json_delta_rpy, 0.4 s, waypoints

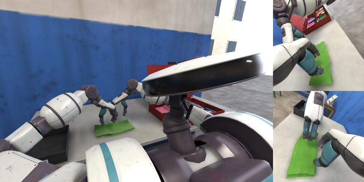R 803 -23 914, -7 0 -100, 25 97 -2, 57, tips 21 19 153, 30 97 154, 6 96 154. L 722 76 915, 2 3 -100, -25 97 2, 56, tips 21 -19 153, 30 -96 154, 6 -96 154. Base. Camera -69 235 1361, 87 -40 -28, -41 -91 2

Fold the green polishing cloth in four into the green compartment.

{"right": {"position": {"x": -4.2, "y": 49.7, "z": -23.1}, "rotation": {"roll": 1.6, "pitch": -2.1, "yaw": 14.2}, "grip": 0.47, "thumb": {"thumb_x": 0.1, "thumb_y": -0.3, "thumb_z": 0.7}, "index": {"index_x": -0.1, "index_y": -0.2, "index_z": -0.4}, "middle": {"middle_x": 0.0, "middle_y": 0.7, "middle_z": -0.2}}, "left": {"position": {"x": -7.1, "y": -47.2, "z": -23.6}, "rotation": {"roll": -1.2, "pitch": -2.5, "yaw": -14.7}, "grip": 0.48, "thumb": {"thumb_x": 0.1, "thumb_y": -0.1, "thumb_z": -0.4}, "index": {"index_x": 0.0, "index_y": -0.2, "index_z": 0.0}, "middle": {"middle_x": 0.1, "middle_y": -0.7, "middle_z": -0.3}}}
